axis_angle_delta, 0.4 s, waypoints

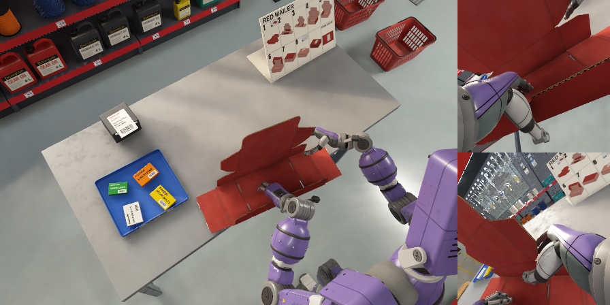R 534 -133 115, 13 94 -31, 98 -16 -8, 52, tips 15 13 124, 21 81 125, 4 80 125, -12 81 122. L 443 57 17, 0 1 -100, -100 4 0, 96, tips 16 8 122, 21 -106 124, 4 -106 125, -13 -107 122. Base. Camera 266 486 1235, 32 -29 -90, -58 -81 6

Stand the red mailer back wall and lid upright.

right position: -0.1 -1.7 -1.6; rotation: -0.92 0.04 0.38 4.6; gripper: 5.2; thumb: 0.0 0.0 0.0; index: -0.1 -0.1 0.0; middle: 0.0 0.0 0.0; ring: 0.0 0.0 0.0
left position: -0.3 -0.1 -1.1; rotation: -0.02 0.99 -0.14 3.2; gripper: 9.6; thumb: 0.0 0.0 0.0; index: 0.0 0.0 0.0; middle: 0.2 0.5 0.2; ring: 0.0 0.0 0.0
base: 0.0 0.0 0.0
